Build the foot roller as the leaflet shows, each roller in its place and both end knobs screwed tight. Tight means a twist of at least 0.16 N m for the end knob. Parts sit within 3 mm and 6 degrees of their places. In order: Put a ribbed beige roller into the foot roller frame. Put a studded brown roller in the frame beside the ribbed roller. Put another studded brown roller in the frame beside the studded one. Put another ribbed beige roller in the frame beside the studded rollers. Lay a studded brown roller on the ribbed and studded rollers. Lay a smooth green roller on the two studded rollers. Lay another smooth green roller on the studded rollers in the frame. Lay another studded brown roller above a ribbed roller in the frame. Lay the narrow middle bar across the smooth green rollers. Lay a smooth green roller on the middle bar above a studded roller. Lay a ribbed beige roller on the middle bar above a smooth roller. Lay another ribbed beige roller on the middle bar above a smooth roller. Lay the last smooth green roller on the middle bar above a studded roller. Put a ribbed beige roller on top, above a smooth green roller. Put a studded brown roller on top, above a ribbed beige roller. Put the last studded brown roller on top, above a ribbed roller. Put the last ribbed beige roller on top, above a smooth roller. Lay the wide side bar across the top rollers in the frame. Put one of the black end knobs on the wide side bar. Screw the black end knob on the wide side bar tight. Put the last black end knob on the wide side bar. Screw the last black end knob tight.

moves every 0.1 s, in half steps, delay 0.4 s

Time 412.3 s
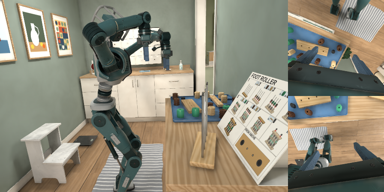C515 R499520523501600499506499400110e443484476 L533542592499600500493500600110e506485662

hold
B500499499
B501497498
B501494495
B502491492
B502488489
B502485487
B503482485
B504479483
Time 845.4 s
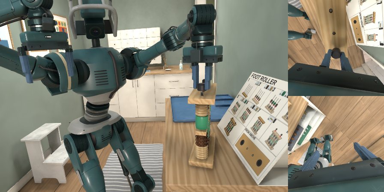C515 R430520390500600498434499425110e358484396 L543537403500600500575500434028e532497475

L500506500
hold
L501502498
L501502498
L500502500
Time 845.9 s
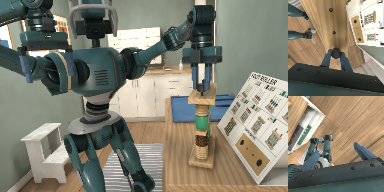C515 R430520390500600498434499425110e358484396 L543538402500600500575500434028e532497475

L500502500
L500502500
L500504500
hold
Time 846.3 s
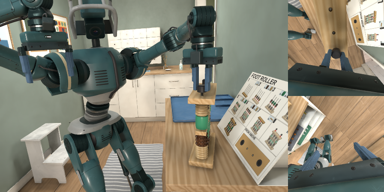C515 R430520390500600498434499425110e358484396 L543538402500600500575500434028e532497475

L500502500
L500502500
L500504500
hold
L501502498
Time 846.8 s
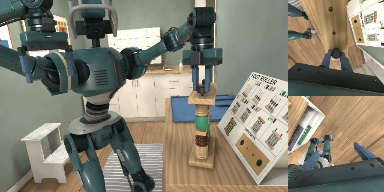C515 R430520390500600498434499425110e358484396 L543539402500600500575500434028e533497475

L500502497
L498504499
L498504499
L498504499
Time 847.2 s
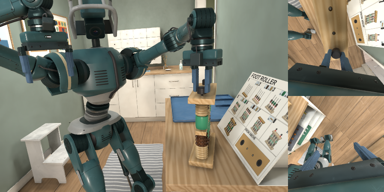C515 R430520390500600498434499425110e358484396 L543540402500600500575500434028e533498475

hold
L498504496
L498500499
hold
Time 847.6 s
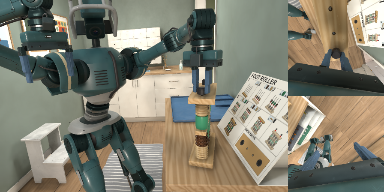C515 R430520390500600498434499425110e358484396 L543540402500600501575500434028e533498475

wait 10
L498500496
hold
hold
hold
hold
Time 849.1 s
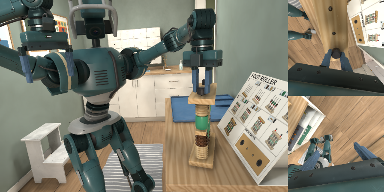C515 R430520390500600498434499425110e358484396 L543540402500600501575500434028e533498475

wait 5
L498502499498508499500
L498502499498516499500
L498504499498530499500
L500504497500542500500
L498504499500562500500
L498504499498578499500
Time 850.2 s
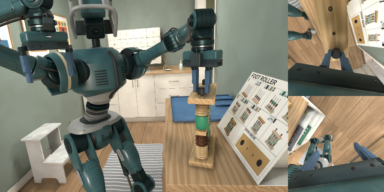C515 R430520390500600498434499425110e358484396 L543540403500600501573500432028e533498475

L498502499498590499500
L498504499497596500500
L498502499499596502500
L500502497499598502500
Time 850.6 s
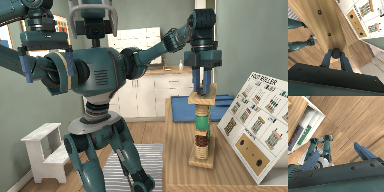C515 R430520390500600498434499425110e358484396 L543540403500600501545500411028e533499475

L500504497499598502500
L500504497497598500500
L500504497499598502500
L500504497499600502500
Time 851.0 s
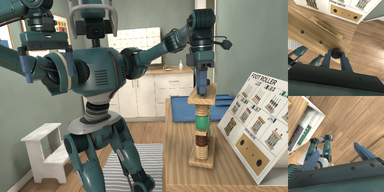C515 R430520390500600498434499425110e358484396 L544540403501600501480501402028e534500475

L500504497499598502500
L500502497499598502500
L501504496499598502500
L501504496499600502500
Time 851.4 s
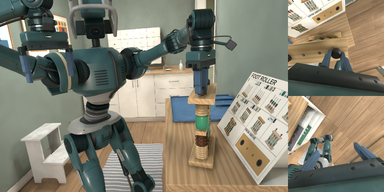C515 R430520390500600498434499425110e358484396 L544540402501600500422501438028e534500475

L500504494499598502500
L500504494499596502500
L498504496499598502500
L498504496502598501500
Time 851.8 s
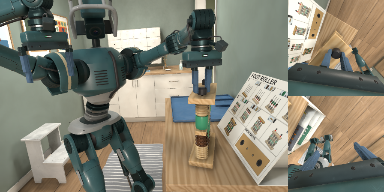C515 R430520390500600498434499425110e358484396 L544540402501600500400501494028e535501475

L498504496502598501500
L497504495500600500500
L497504495502600501500
L497504495502600501500
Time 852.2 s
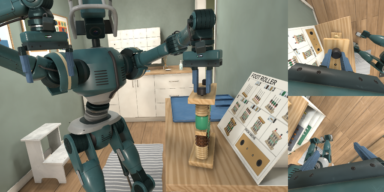C515 R430520390500600498434499425110e358484396 L544540402500600499425501567028e535502475

L497502495500598500500
L497504495502596501500
L495504496502584501500
L497504497500566500500
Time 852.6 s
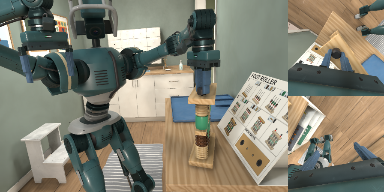C515 R430520390500600498434499425110e358484396 L544540402500600500486500599028e535503475

L497504497500540500500
L497504497500518500500
hold
hold
